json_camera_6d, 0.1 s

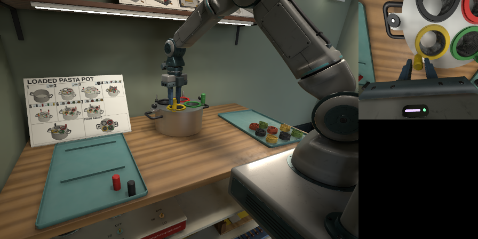R -22 -82 846, -2 93 38, 75 -23 61, 29. Base. Camera 1308, 2 -92 -38
{"arm": {"position": [-0.022, -0.082, 0.846], "rotation": [-0.656, -0.300, 0.693, 0.755, -0.232, 0.614], "gripper": 0.029}, "base": [0.000, 0.000, 0.000]}

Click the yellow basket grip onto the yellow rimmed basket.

{"arm": {"position": [-0.022, -0.081, 0.846], "rotation": [-0.656, -0.301, 0.693, 0.755, -0.230, 0.614], "gripper": 0.042}, "base": [0.000, 0.000, 0.000]}
